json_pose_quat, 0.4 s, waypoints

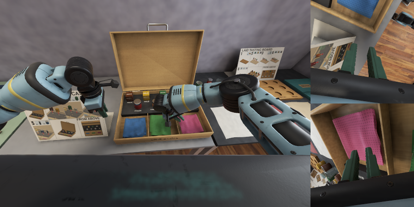R 446 -160 884, 3 -64 -77, -4 77 -64, 14. L 373 232 1055, 0 1 -100, -96 -27 0, 21. Base. Head 0 49. Camera 92 0 1438, 66 0 -75, 0 -100 0
{"right": {"position": [0.446, -0.160, 0.884], "rotation": [0.008, -0.022, 0.939, -0.342], "gripper": 0.014}, "left": {"position": [0.373, 0.232, 1.055], "rotation": [0.004, -0.796, 0.606, 0.002], "gripper": 0.021}, "base": [0.000, 0.000, 0.000], "head": [0.002, 0.851]}

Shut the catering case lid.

{"right": {"position": [0.446, -0.156, 0.889], "rotation": [0.008, -0.022, 0.938, -0.346], "gripper": 0.015}}
